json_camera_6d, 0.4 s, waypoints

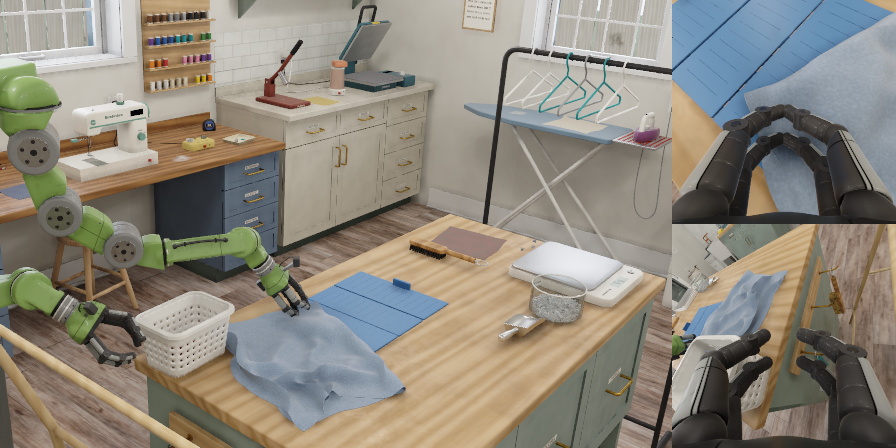R -445 272 1705, 82 54 20, -33 73 -59, 28, tips 19 -22 146, 18 22 147, -18 22 147, -18 -22 147. L -97 230 2141, 58 72 37, 0 46 -89, 0, tips 19 5 146, 18 -4 147, -18 -5 145, -18 4 145. Camera 1924, 5 -93 -36
{"right": {"position": [-0.445, 0.272, 1.705], "rotation": [0.466, -0.419, -0.779, -0.334, 0.732, -0.594], "gripper": 0.028, "thumb": [0.019, -0.022, 0.146], "index": [0.018, 0.022, 0.147], "middle": [-0.018, 0.022, 0.147], "ring": [-0.018, -0.022, 0.147]}, "left": {"position": [-0.097, 0.230, 2.141], "rotation": [0.814, -0.517, -0.263, 0.001, 0.455, -0.890], "gripper": 0.000, "thumb": [0.019, 0.005, 0.146], "index": [0.018, -0.004, 0.147], "middle": [-0.018, -0.005, 0.145], "ring": [-0.018, 0.004, 0.145]}}

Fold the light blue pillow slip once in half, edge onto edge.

{"right": {"position": [-0.445, 0.272, 1.704], "rotation": [0.466, -0.419, -0.779, -0.334, 0.732, -0.593], "gripper": 0.028, "thumb": [0.019, -0.022, 0.146], "index": [0.018, 0.022, 0.147], "middle": [-0.018, 0.022, 0.147], "ring": [-0.018, -0.022, 0.147]}, "left": {"position": [-0.083, 0.226, 2.156], "rotation": [0.815, -0.517, -0.263, 0.001, 0.455, -0.891], "gripper": 0.000, "thumb": [0.019, -0.028, 0.124], "index": [0.018, 0.041, 0.108], "middle": [-0.018, 0.037, 0.111], "ring": [-0.018, -0.037, 0.111]}}
